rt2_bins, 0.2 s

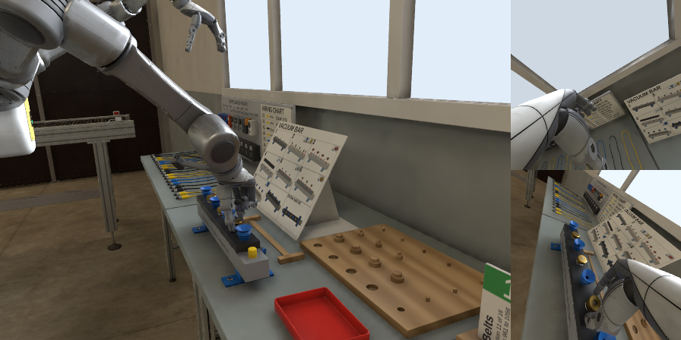R 475 -525 94, 1 0 -100, 79 62 1, 21, tips 14 24 134, 17 77 135, 7 47 80, -11 43 71. L 674 -30 506, 0 0 -100, -100 0 0, 104, tips 9 10 133, 25 -112 135, 6 -113 135, -11 -113 131. Camera 85 -1242 415, 51 82 -24, 84 -54 -5

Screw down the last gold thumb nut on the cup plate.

0 128 128 128 128 128 128 203 128 128 128 128 128 128 128 128 128 128 128 128 128 128 128 128 128 128 0 128 128 128 128 128 128 128 128 128 128 128 128
